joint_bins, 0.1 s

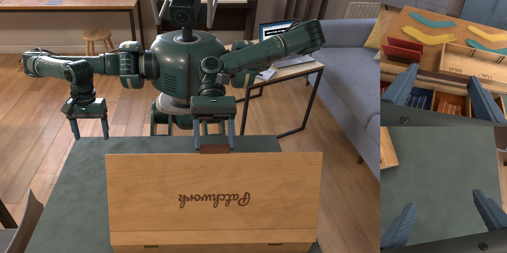R joints 123 75 -101 125 -78 97 -129, 362 -308 163, 14 0 -99, 0 -100 0, 80. L joints 132 24 -111 108 -116 69 -88, 553 59 290, 87 0 -49, 0 -100 0, 70. Torso joints 256. Base. Camera 1060 -9 746, -79 1 -62, 2 100 0

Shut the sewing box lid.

128 128 128 128 128 128 128 186 128 129 128 133 127 130 132 139 128 128 128 128
